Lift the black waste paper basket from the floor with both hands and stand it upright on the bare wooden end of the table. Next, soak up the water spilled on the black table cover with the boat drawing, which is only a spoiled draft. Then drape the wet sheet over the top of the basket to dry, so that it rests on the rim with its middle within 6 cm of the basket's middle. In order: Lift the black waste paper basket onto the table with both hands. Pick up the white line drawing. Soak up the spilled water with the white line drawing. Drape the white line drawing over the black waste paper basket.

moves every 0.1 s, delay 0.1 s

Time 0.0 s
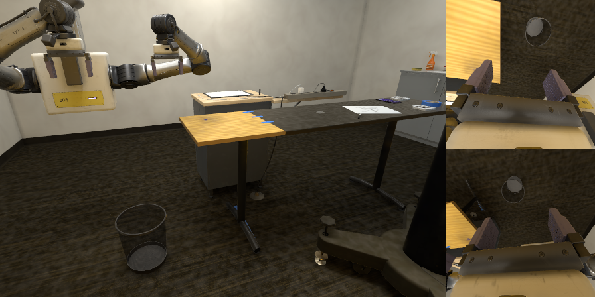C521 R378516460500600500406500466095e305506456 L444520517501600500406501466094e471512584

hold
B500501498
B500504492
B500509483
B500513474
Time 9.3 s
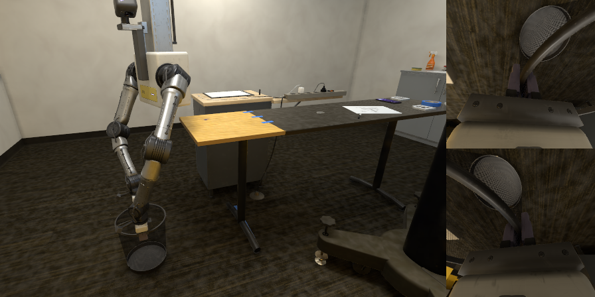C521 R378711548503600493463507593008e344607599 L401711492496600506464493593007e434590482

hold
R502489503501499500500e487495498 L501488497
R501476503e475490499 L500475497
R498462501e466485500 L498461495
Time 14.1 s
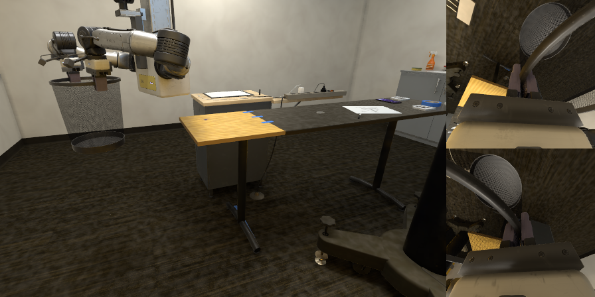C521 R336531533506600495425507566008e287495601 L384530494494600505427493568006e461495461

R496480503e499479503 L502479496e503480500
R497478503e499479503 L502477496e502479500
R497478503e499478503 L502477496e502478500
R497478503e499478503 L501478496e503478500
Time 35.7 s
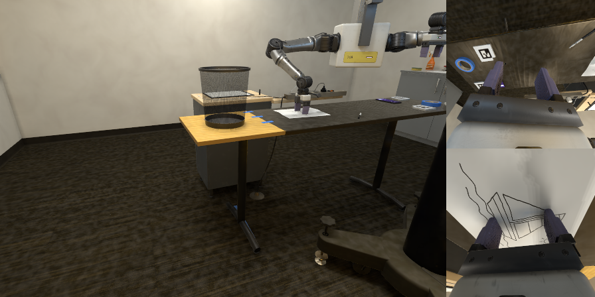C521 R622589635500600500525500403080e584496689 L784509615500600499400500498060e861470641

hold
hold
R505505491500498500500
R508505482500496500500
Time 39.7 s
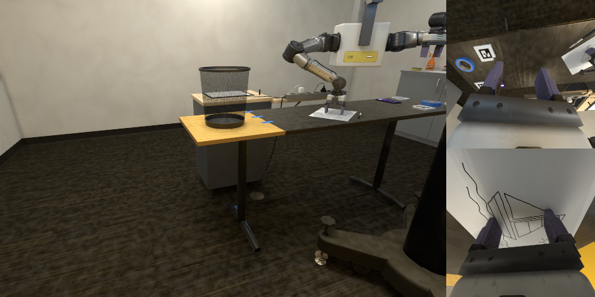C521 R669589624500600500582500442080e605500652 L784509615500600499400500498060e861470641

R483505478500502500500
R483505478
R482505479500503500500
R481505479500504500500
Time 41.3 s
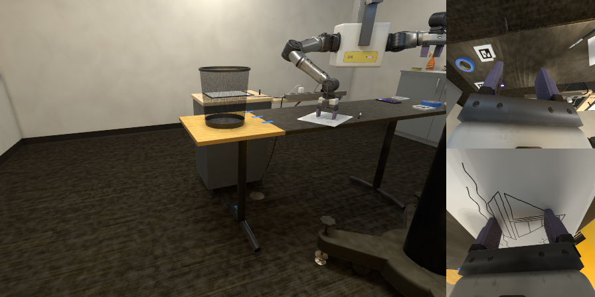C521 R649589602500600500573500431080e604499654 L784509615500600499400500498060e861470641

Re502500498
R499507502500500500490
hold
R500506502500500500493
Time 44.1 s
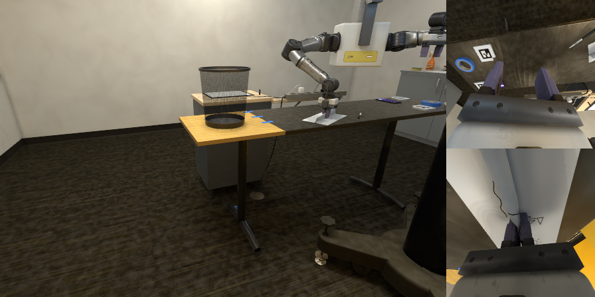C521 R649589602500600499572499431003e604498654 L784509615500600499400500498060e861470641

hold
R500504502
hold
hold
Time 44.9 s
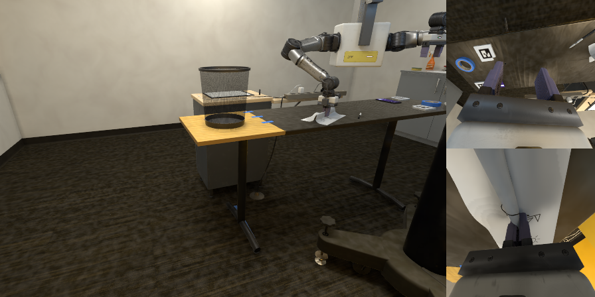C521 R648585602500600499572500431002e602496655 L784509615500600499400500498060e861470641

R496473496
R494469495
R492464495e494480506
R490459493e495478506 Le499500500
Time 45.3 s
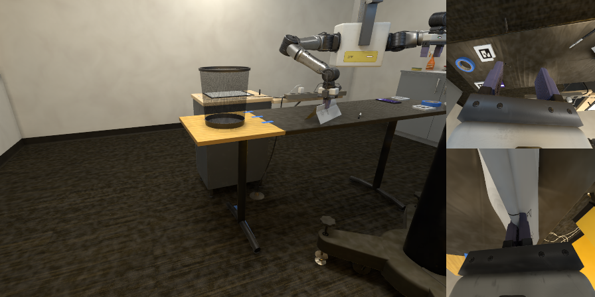C521 R645571600500600499572499431002e600489658 L784509615500600499400500498060e861470641

R486455490e494480508
R484453489e494480510
R483452488e496479508
R482452489
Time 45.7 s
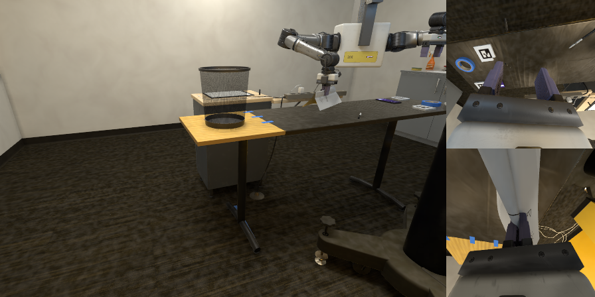C521 R639551595500600499572499431002e597480662 L784509615500600499400500498060e861470641

R482451488
R481454487
R480453487
R480453487e503481500
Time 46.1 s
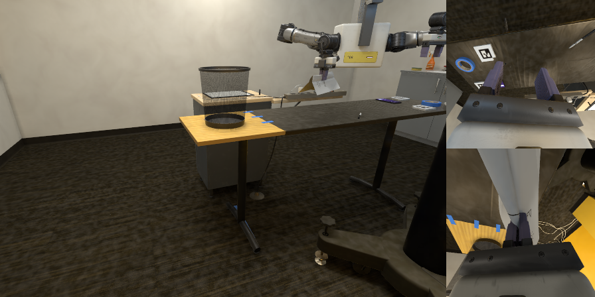C521 R631530590500600499572499431002e596474664 L784509615500600499400500498060e861470641

R481452487e505480499
R481452487500501500500e507481497
R482452487e508483495
R483451488e510482493
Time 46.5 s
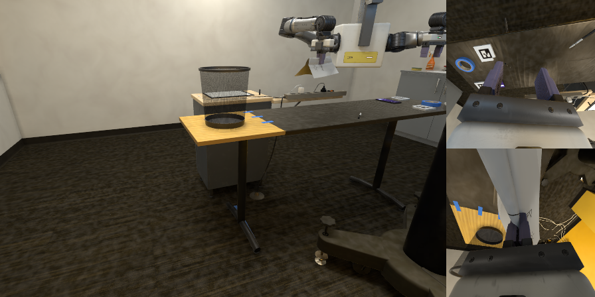C521 R622509584501600499572499430002e599465663 L784509615500600499400500498060e861470641

R485453489e511482493
R487456491e512483492
R491465494500501501500e510486493
R495476496e507490495
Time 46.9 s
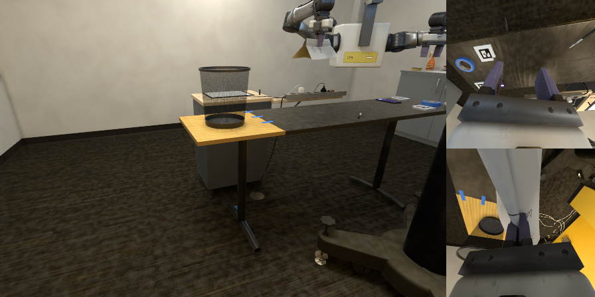C521 R617490580500600500571500430002e604458660 L784509615500600499400500498060e861470641

R498488498
hold
hold
hold
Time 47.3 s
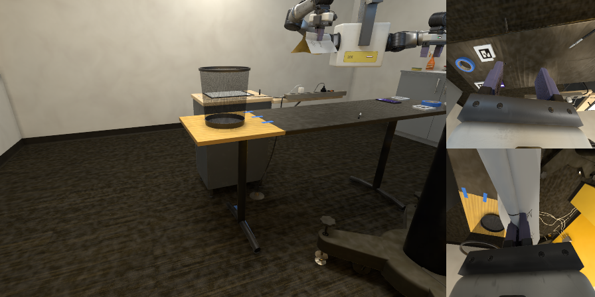C521 R616487580500600500571500430002e605457660 L784509615500600499400500498060e861470641

R500500500
hold
B501499500
B503495498
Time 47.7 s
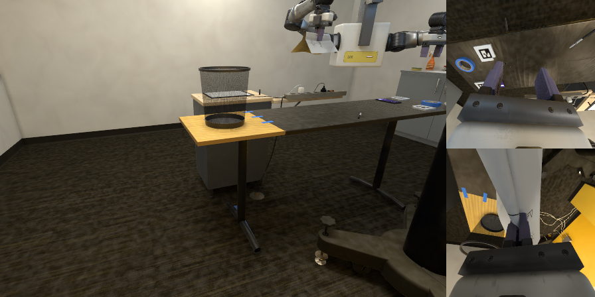C521 R616487580500600500571500430002e604457660 L784509615500600499400500498060e861470641

B507487495
B512477491
B516468487
B521460484
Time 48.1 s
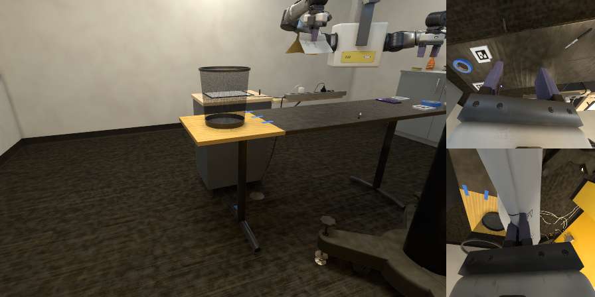C521 R604488580500600500569500428002e594457660 L772509610500600499400500500060e849470634

B526453482
B529448480
B532445478
B534443477
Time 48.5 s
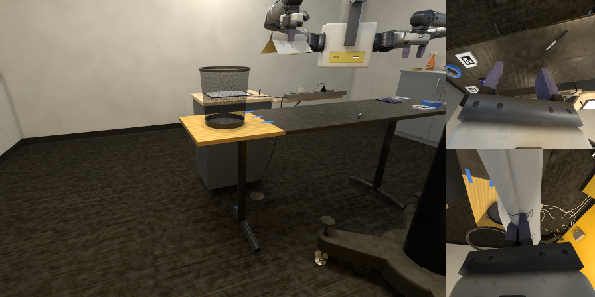C521 R572487578500600500565500424002e567457659 L742509599500600499400500506060e821470618

B535443477
B536445477
B535448478
B533452480
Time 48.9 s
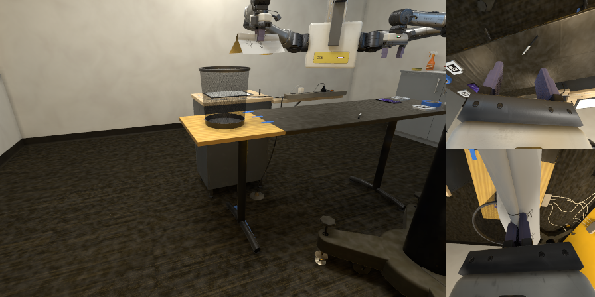C521 R536487578500600500560500420002e537457659 L707509587500600499401500513060e787470601

B531457482
B527464484
B522472487
B516480491
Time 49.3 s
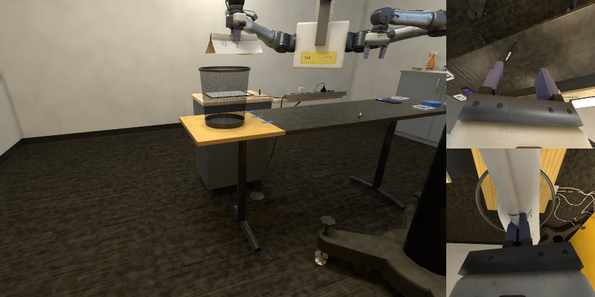C521 R511487578499600500556500417002e517457658 L682509578500600499402500518060e764470588

B509488495
hold
hold
hold
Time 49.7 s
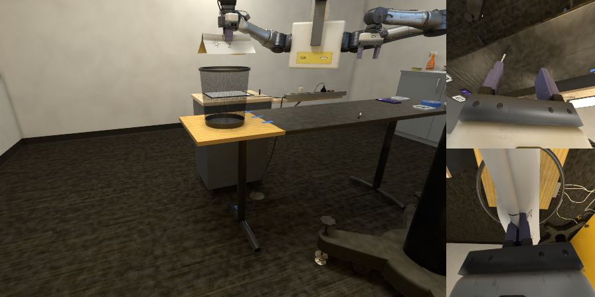C521 R507487578500600500555500416002e513457658 L678509577500600499402500519060e759470586

hold
hold
hold
hold
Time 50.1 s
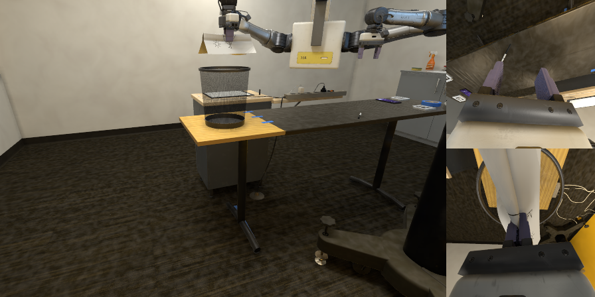C521 R507487578500600500555500416002e513457658 L679509577500600499402500519060e759470586

R492507498
R485515496
R487523497
R494527499
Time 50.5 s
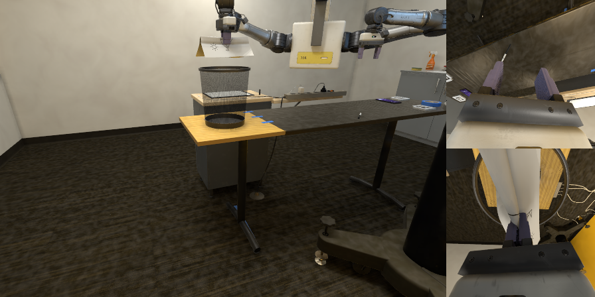C521 R503493577500600500555500416002e512460657 L679509577500600499402500519060e759470586

R498528500
R500525500
R500522499e497507501
R500523499e498506501
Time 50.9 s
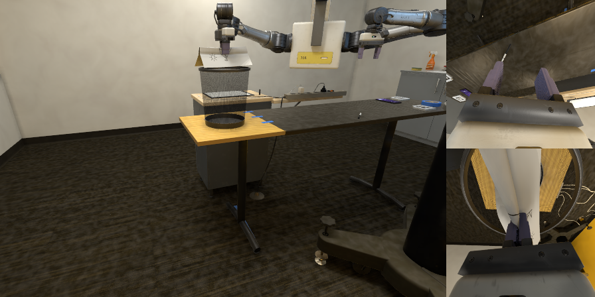C521 R503504577500600500555500416002e510465658 L679509577500600499402500519060e759470586

R500523500
R500523501
R500521500
R500519500
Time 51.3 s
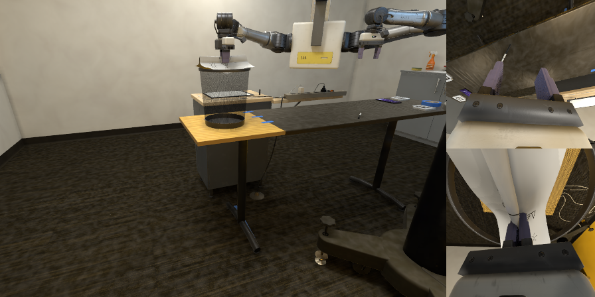C521 R502514577500600500555500416002e509469658 L679509577500600499402500519060e759470586

R500511500
hold
hold
hold
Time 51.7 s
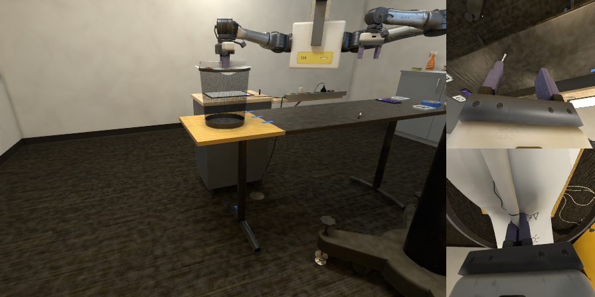C521 R502517577500600500555500416002e509470659 L679509577500600499402500519060e759470586

hold
R500500500500500500540
R500500500500500500540
R500500500500500500540
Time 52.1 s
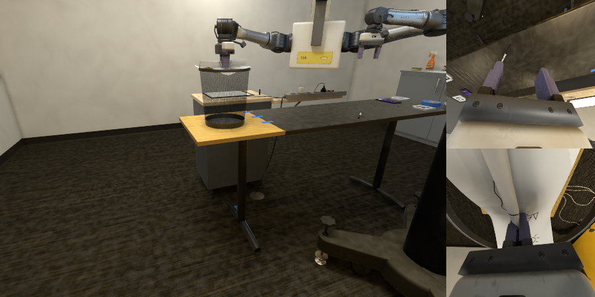C521 R502517577500600500555500416002e509470659 L679509577500600499402500519060e759470586

R500500500500500500540
R500500500500500500537
hold
hold
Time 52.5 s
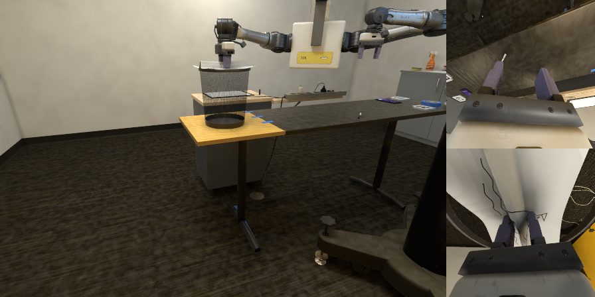C521 R502517577500600500555500416037e509470659 L679509577500600499402500519060e759470586

hold
hold
hold
R500494500
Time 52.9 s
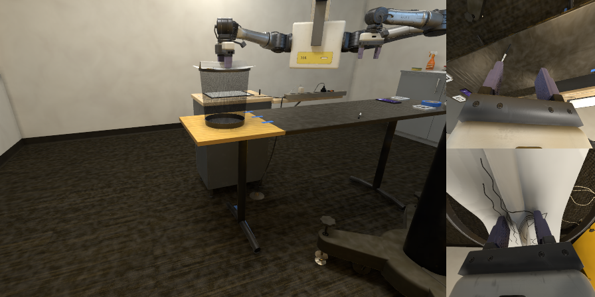C521 R502517577500600500555500416047e509470659 L679509577500600499402500519060e759470586

R501485500
R501474500500500500506
R500463500e505483499
R504457503500500500510e505479501
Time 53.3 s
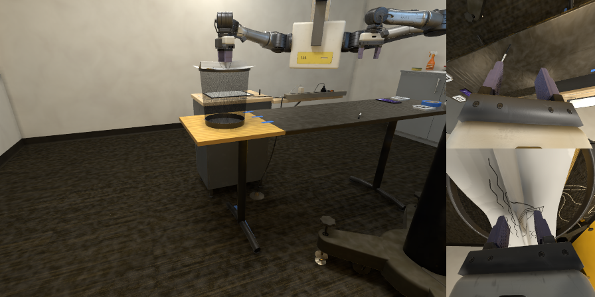C521 R503506577500600500555500416051e510466658 L679509577500600499402500519060e759470586

R511457508e503480507
R520465516
R529475522
R534483525500500499503
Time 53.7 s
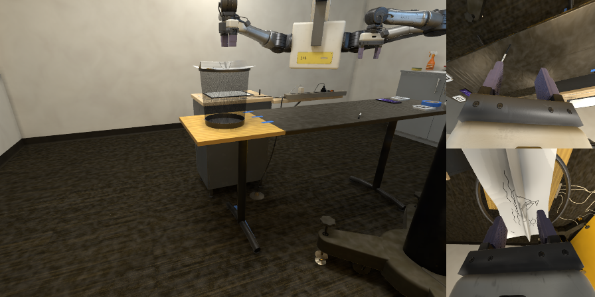C521 R511491583499600499555500416057e510459664 L679509577500600499402500519060e759470586

R535488525
R530491522e496494517
R522494516501500500500
R513497510
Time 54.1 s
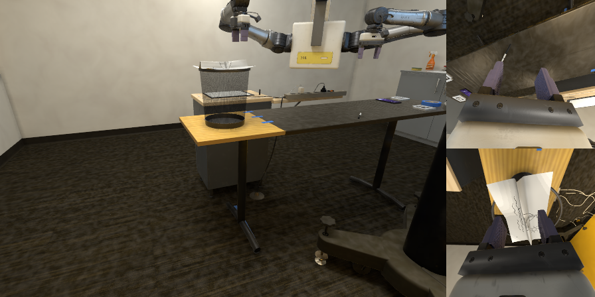C521 R523487592500600499555500416060e508456671 L679509577500600499402500519060e759470586

hold
R501500501
hold
hold
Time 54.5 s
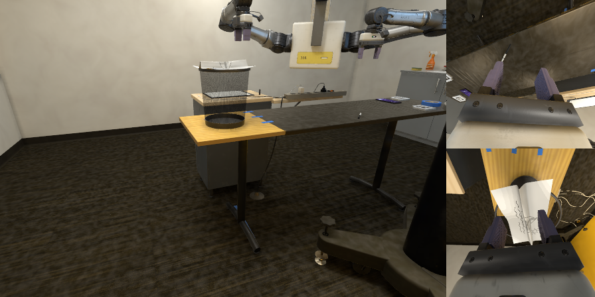C521 R525486593500600500555500416060e508456672 L679509577500600499402500519060e759470586

hold
hold
hold
hold
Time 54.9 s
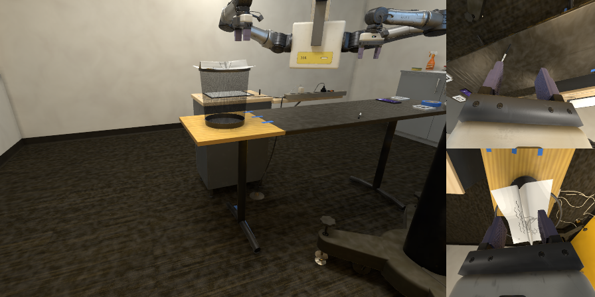C521 R525486593500600500555500416060e507457672 L679509577500600499402500519060e759470586

hold
hold
hold
hold
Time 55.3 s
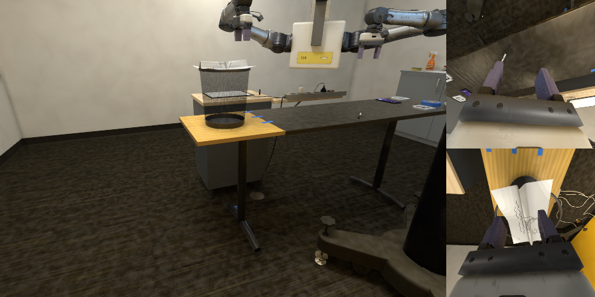C521 R525486593500600500555500416060e508457672 L679509577500600499402500519060e759470586

hold
hold
hold
hold
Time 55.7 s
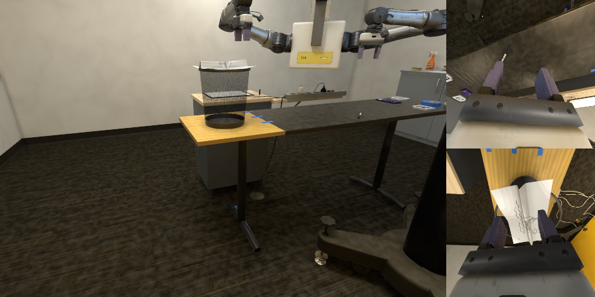C521 R525486593500600500555500416060e508457672 L679509577500600499402500519060e759470586

done
